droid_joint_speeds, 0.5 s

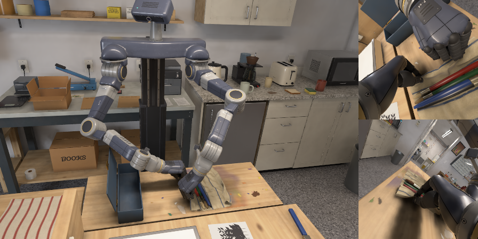R joints 27 41 -79 67 103 -54 -82, 441 70 26, -3 42 -91, -6 91 42, 0, tips 16 39 126, 18 53 126, 7 44 66, -9 40 59, -21 39 53. L joints 18 75 -105 50 109 -56 -62, 563 80 28, -2 23 -97, -6 97 23, 0, tips 15 -42 126, 17 -55 127, 6 -44 65, -10 -40 58, -22 -41 53. Torso joints 671. Base. Camera 1336 -169 777, -87 21 -44, 21 98 5

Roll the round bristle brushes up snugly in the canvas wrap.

[-0.43, 0.56, -0.28, 0.16, -0.51, 0.08, 1.14, 1.00, 0.000, 0.000, 0.000, 0.000, 0.000, 0.000, 0.000, 0.002, -0.004, -0.002, 0.001, -0.001, -0.001, 0.003, -0.003, 0.36, -0.11, 0.20, 0.10, 0.23, -0.06, -0.43, 1.00, 0.000, 0.000, 0.000, 0.000, 0.000, 0.000, 0.000, -0.002, -0.002, 0.000, -0.004, -0.002, -0.001, -0.002, -0.002, -0.002, 0.000, 0.000, 0.000]
